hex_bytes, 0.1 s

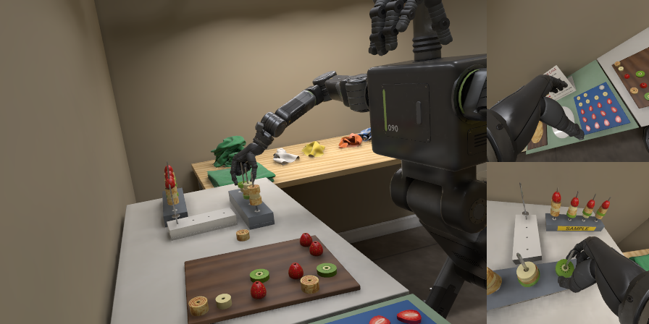R -50 382 1306, -12 93 -36, -95 0 31, 26, tips 14 19 124, 15 74 126, 6 45 62, -10 42 56, -22 42 51. L 233 -4 561, 0 100 0, 93 0 36, 96, tips 15 12 123, 21 -106 124, 4 -106 125, -13 -107 122, -28 -104 102. Base. Camera 480, -3 23 97, 99 13 0

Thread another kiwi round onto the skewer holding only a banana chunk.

8087F9800800800800AB07FF7CD7FF8008417FF80080081B8008008007FB7F380D800800800800800800000800800800800800800800800800800800800800800800800800800
